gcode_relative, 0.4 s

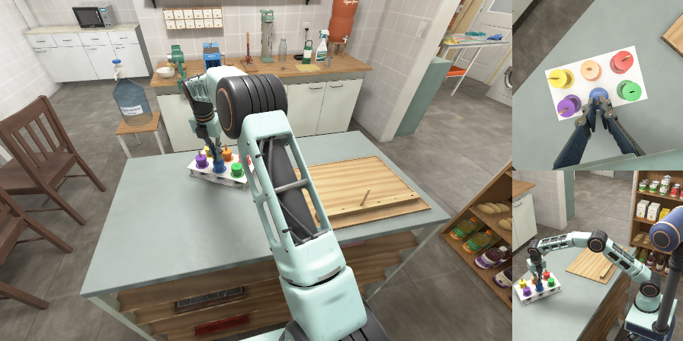R 686 111 125, 14 -10 -98, -55 -84 1, 9. Base. Camera 1 116 643, 72 -17 -67, -23 -97 0

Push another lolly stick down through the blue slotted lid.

G91 G1 X-0.3 Y-0.1 Z-2.6 A0.0 B0.0 C0.0 S0.0
